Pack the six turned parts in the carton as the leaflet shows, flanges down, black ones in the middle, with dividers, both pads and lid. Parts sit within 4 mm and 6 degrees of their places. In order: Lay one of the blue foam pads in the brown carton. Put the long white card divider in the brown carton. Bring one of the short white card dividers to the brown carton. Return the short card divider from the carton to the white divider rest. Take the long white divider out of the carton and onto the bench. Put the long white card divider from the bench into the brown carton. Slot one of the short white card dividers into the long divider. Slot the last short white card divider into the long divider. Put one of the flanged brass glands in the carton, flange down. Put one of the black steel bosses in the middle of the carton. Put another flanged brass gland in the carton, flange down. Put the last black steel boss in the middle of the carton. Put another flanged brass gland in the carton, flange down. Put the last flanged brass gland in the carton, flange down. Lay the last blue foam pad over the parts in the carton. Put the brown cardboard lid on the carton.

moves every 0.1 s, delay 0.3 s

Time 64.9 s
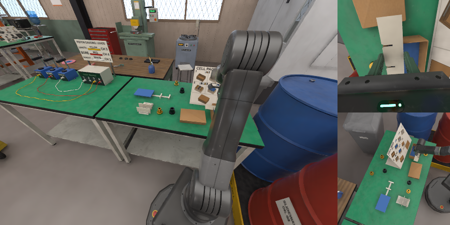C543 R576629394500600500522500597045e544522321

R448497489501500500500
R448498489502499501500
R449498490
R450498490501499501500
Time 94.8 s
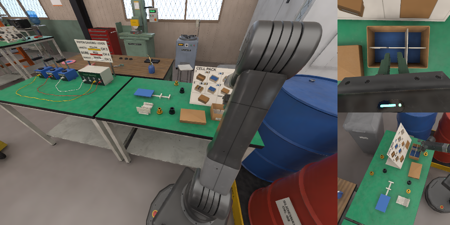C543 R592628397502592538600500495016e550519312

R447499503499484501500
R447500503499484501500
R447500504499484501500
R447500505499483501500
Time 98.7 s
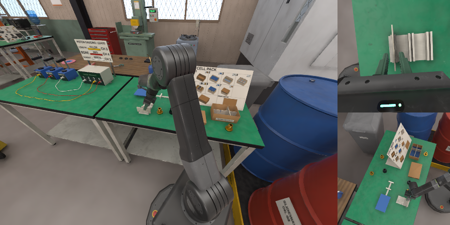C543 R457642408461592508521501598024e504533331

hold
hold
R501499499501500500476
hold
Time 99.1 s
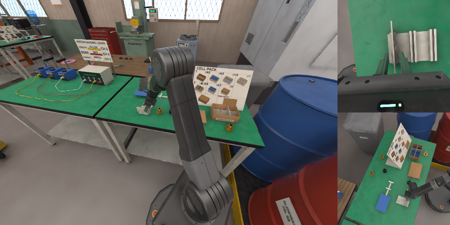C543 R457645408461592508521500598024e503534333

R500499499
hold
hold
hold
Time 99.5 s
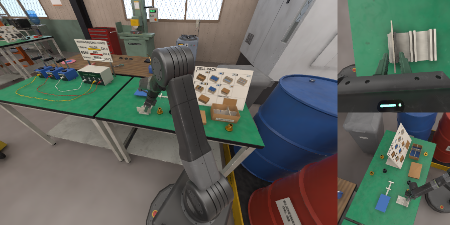C543 R457645408461591509521500598002e503534332

hold
hold
R500488499
R501476499
R507466499500501500500
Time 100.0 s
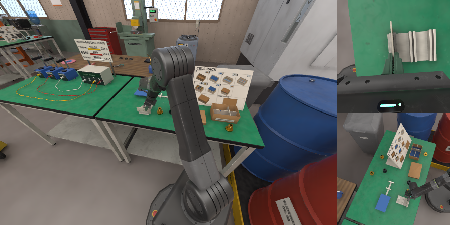C543 R457645408461591509521500598002e503534332

R515462499500504500500
R530467497499509500500
R544476496499513499500
R551483496499515499500
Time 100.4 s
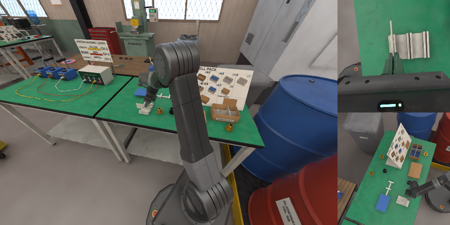C543 R462629408461591510525500597002e508529326

R553487496499516498500
R554491496498516498500
R554495496498517498500
R555498496498517498500
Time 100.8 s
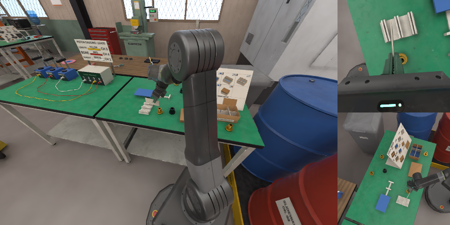C543 R481623407465592517544501590002e518522318

R555498495498517498500
R555498495498518498500
R555498495499518498500
R555499495499518498500
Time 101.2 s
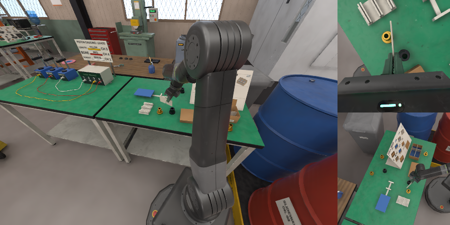C543 R508621405473594522569502573002e526519313

R555498495499518499500
R555498495499518499500
R555498495499519499500
R555499495500519498500
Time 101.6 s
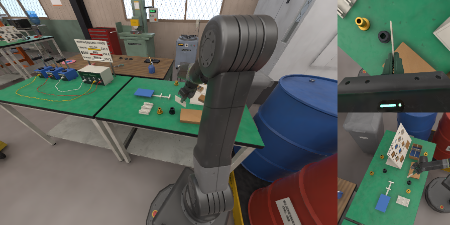C543 R529621404480594527584502554002e532517309

R555499495500519498500
R555499495500519499500
R555499495500519499500
R555501495500518499500
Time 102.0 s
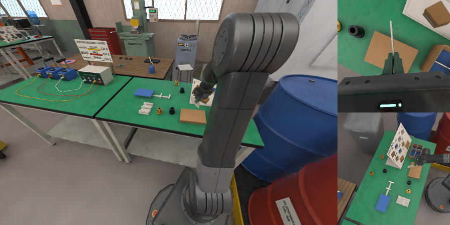C543 R554621402490595530596501528002e538517308

R554504495500518499500
R551507494499517499500
R545509495499515499500
R534507496500511499500
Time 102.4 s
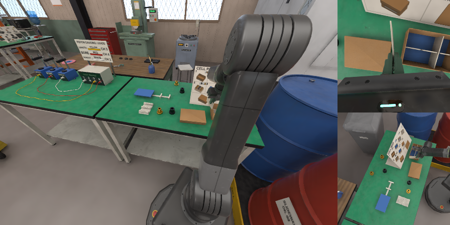C543 R581622400500595531600501496002e544518310

R521505497500507499500
R510502498500504500500
hold
hold
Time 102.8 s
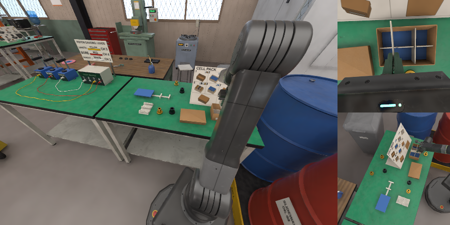C543 R593625398505595530598500482002e549520314

hold
hold
hold
R498499499
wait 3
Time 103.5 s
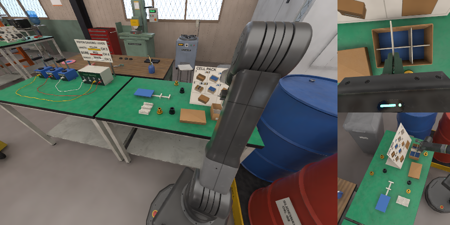C543 R594625398505595530598501481002e549520314

R500504499
R499509499500499499500
R499510499
R500508500
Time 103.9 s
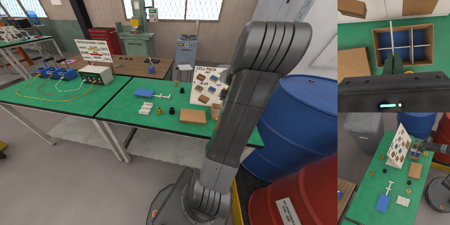C543 R594626398505595530598500481002e549520314

R500507499502500500500
R500507498503500500500
R500507498504500499500
R500507498505500499500
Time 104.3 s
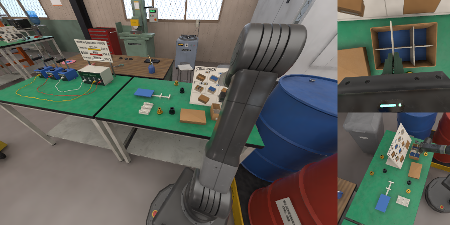C543 R594630398506595531598500482002e550521316

R499507498505500499500
R499507498504500499500
R499510498
R500513498501500500500
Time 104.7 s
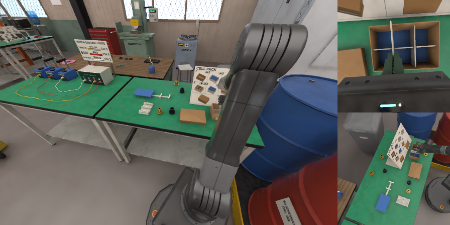C543 R594634398507593537598500482002e550521316

R500514499
R500513499
R499510499
R499507499
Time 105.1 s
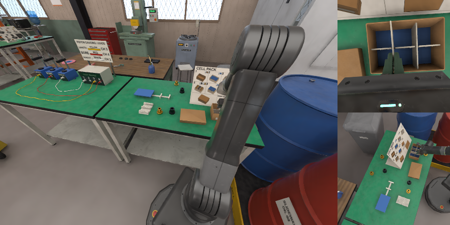C543 R594639398507592539598500482002e551522319

R500504499
hold
R500499499
hold
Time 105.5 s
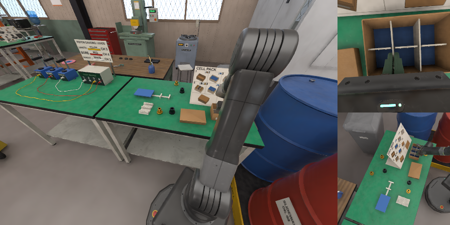C543 R594643398507592539598500482002e552523321

R499499499500500500515
R499499499500500500514
hold
hold
hold
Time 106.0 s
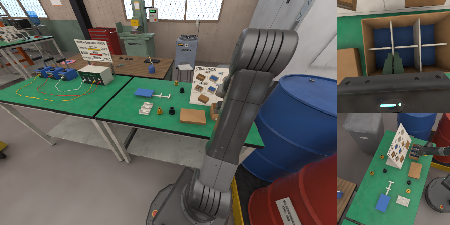C543 R593643398507592539598500482002e552523321

hold
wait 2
R500491499
R500481499
R500473499
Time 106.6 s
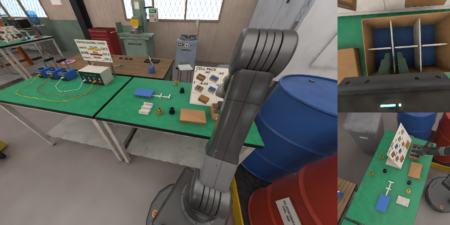C543 R593643398507592539598500482016e552523321

R500471496500501500537
R504476485500506500500
R509482472501512499500
R512493462501517499500
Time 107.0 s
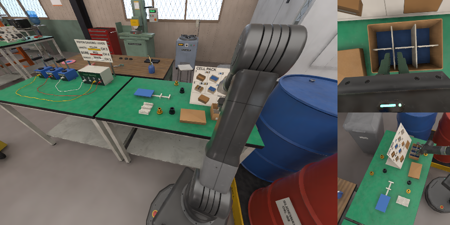C543 R594631396508592539598500480016e550520314

R513503458500519500500
R513513461499517501500
R510518468498515501500
R507517478498511501500
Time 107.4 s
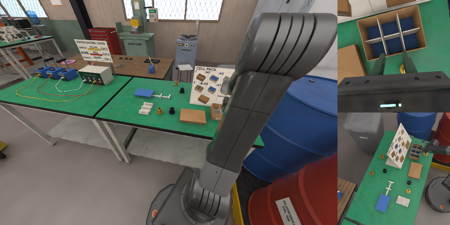C543 R599630380518591536590500456053e547516304

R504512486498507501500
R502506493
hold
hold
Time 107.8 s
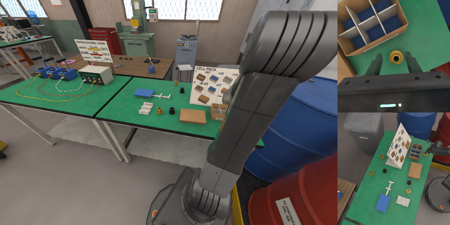C543 R602636372521593531582500443053e549516304

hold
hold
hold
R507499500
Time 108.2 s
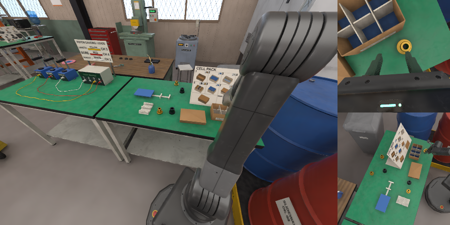C543 R602637372521593531582500443053e549516304

R516499501
R523500502
R526500502
R522499502
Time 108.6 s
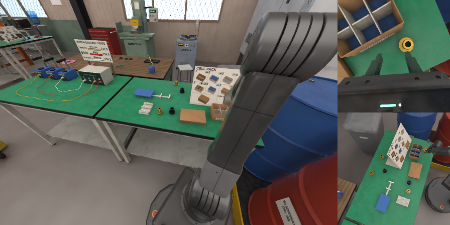C543 R607637372521593531582500443053e550517305

R514499501
R507499500
hold
hold
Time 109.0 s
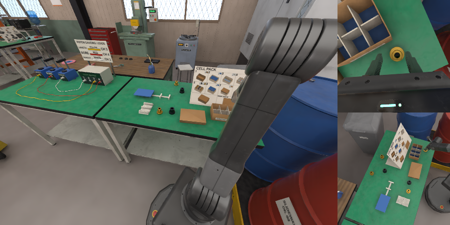C543 R615637373521593531582500443053e555518308

hold
R500506500
R501513500
R501515499
R501511499
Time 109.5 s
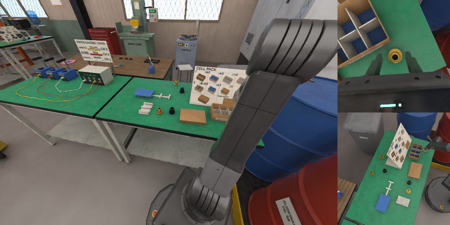C543 R616638373521593531582500443053e556519309

R500506499
hold
hold
R500499500500500500460
